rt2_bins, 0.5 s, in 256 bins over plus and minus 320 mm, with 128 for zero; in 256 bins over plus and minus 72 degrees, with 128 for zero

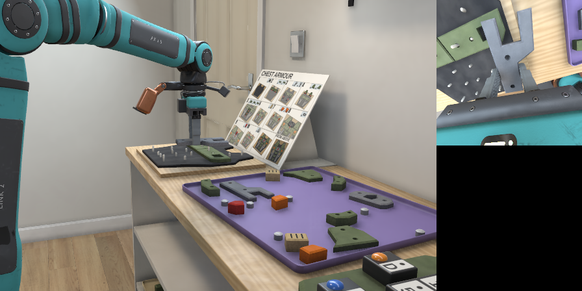R 480 487 91, 0 -1 -100, 10 -100 1, 39. Base. Camera 372 -739 333, 14 97 -21, 99 -14 0

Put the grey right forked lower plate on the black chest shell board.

0 114 142 118 128 127 134 190 128 128 128
